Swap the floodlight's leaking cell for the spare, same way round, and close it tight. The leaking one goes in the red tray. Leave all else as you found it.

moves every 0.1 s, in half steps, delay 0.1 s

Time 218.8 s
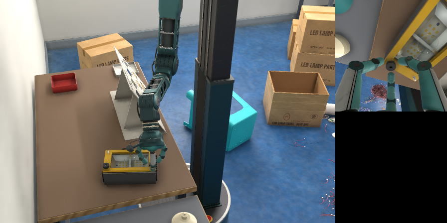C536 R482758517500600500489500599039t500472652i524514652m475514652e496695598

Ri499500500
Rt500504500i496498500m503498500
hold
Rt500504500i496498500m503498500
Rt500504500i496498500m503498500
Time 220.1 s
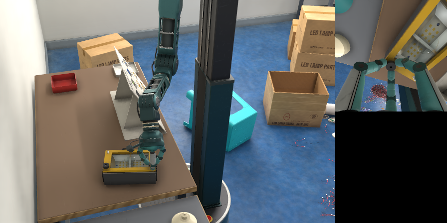C536 R483758517500600500487500599022t500480652i517510653m484509653e496695598

R499500502500434500500i484491492m513492492
R499498502500404500500t500514494i483490490m515491491
R499498502500388500500t500516492i481489488m517490489
R499498502501384498500t500517491i478488486m519489488
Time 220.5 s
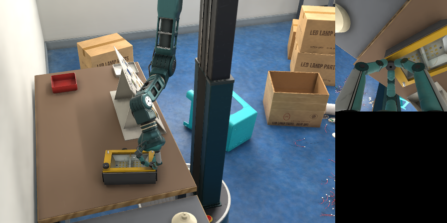C536 R482758517500600500438500579019t500482652i515509652m485509652e493694595

R499498502501384498500t500519490i476487485m521488487
R499498502501384498500
R499498502500386500500
R499498502502386501500
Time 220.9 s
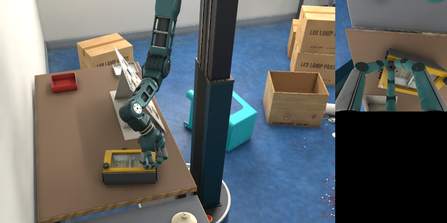C536 R482758517500600500400500507018t500482652i515509652m485509651e487688581

R499498502502384501500
R499498502503384500500
R499498502503384500500
R499498502500386500500
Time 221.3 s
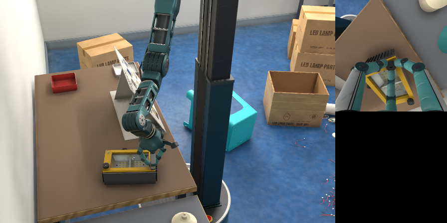C536 R482758517500600500428500431018t500482652i515509652m485508651e486679566

R499498502500386500500
R499498502502384501500
R500498500502384501500
R500498500500384500500i475486484
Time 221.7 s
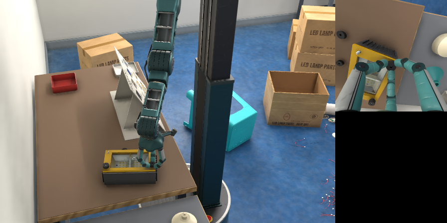C536 R483757517501600500503500400018t500483652i515509652m485509651e491673559

R499498502499384502500
R499498502499386502500
R499498502499386502500
R499498502499386502500
